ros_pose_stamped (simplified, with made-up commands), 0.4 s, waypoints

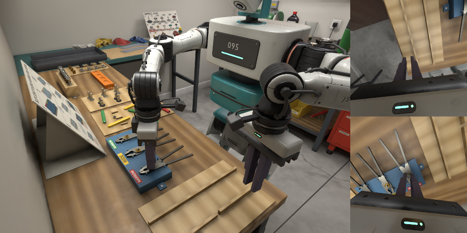R 539 74 55, 1 -1 -100, 57 82 0, 13. L 402 327 113, 0 0 -100, -13 -99 0, 15. Base. Camera 763 508 521, -50 -69 -53, -81 58 1
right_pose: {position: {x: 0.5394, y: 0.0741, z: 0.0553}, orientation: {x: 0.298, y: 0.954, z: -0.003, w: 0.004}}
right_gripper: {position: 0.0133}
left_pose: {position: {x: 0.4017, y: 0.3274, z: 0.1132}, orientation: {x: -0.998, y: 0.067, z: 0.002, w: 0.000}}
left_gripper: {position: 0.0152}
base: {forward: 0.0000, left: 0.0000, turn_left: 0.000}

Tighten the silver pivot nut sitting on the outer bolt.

right_pose: {position: {x: 0.5387, y: 0.0759, z: 0.0554}, orientation: {x: 0.668, y: 0.745, z: 0.000, w: -0.002}}
right_gripper: {position: 0.0000}
left_pose: {position: {x: 0.4015, y: 0.3274, z: 0.1133}, orientation: {x: -0.998, y: 0.067, z: 0.001, w: 0.000}}
